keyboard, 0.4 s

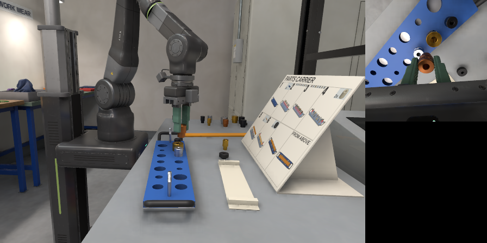R 0 159 707, 0 100 1, 60 0 80, 28. Base. Camera 264, 0 20 98, 100 -2 0

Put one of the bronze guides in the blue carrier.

> a4 f30 s58 x28
